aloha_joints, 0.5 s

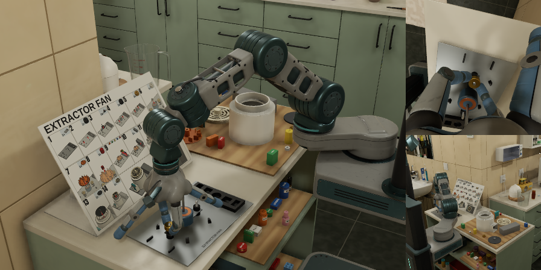R joints -33 -33 43 76 1 61 100, 387 521 46, 0 -1 -100, 83 -56 1, 19, tips 0 -18 157, 125 0 137, 0 21 159, -129 0 133. Torso joints 519. Base. Camera -175 1287 797, 46 -75 -47, -86 -51 -1
[-0.580, -0.583, 0.755, 1.330, 0.011, 1.067, 1.747, 0.12, 0.000, -0.018, 0.157, 0.125, 0.000, 0.137, 0.000, 0.021, 0.159, -0.129, 0.000, 0.133, 0.519, 0.000, 0.000, 0.000]

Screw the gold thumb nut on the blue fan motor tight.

[-0.618, -0.525, 0.746, 1.347, -0.007, 1.058, 2.115, 0.03, 0.000, -0.006, 0.151, 0.126, 0.000, 0.136, 0.000, 0.010, 0.155, -0.129, 0.000, 0.133, 0.519, 0.000, 0.000, -0.001]
